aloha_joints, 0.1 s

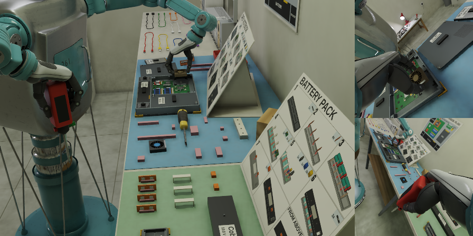R joints 3 63 48 118 111 -102 -24, 335 -395 239, -2 15 -99, 62 78 10, 35, tips 14 13 124, 19 63 125, 4 63 125. L joints 104 52 -113 83 121 -98 -136, 431 339 63, 0 0 -100, 96 29 0, 45, tips 15 -17 124, 21 -77 125, 4 -77 125. Torso joints 248. Base. Camera 818 -1144 624, -24 86 -45, 97 24 -5
[1.818, 0.900, -1.969, 1.441, 2.117, -1.702, -2.377, 0.47, 0.015, -0.017, 0.124, 0.021, -0.077, 0.125, 0.004, -0.077, 0.125, 0.046, 1.096, 0.843, 2.057, 1.940, -1.784, -0.412, 0.37, 0.014, 0.013, 0.124, 0.019, 0.063, 0.125, 0.004, 0.063, 0.125, 0.248, 0.000, 0.000, 0.000]

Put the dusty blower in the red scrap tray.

[1.822, 0.903, -1.966, 1.445, 2.119, -1.708, -2.373, 0.31, 0.016, -0.036, 0.120, 0.021, -0.066, 0.124, 0.004, -0.069, 0.123, 0.047, 1.098, 0.845, 2.057, 1.942, -1.785, -0.410, 0.21, 0.017, 0.057, 0.110, 0.020, 0.035, 0.112, 0.004, 0.049, 0.118, 0.248, 0.000, 0.000, 0.000]
